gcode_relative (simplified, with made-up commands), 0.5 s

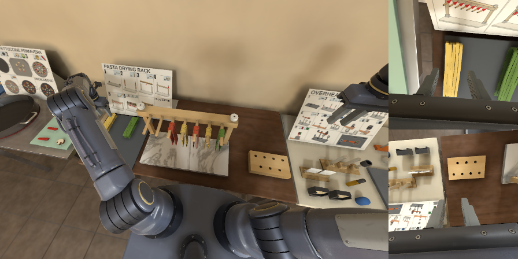R 386 -398 372, 0 0 -100, 0 100 0, 30. L 499 616 86, -1 -1 -100, -2 -100 1, 52. Base. Camera 43 12 731, 55 9 -83, 16 -99 0

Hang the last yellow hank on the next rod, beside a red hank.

T1 G91 G1 X-0.3 Y-0.1 Z0.1
T2 G91 G1 X0.7 Y-0.4 Z-14.5
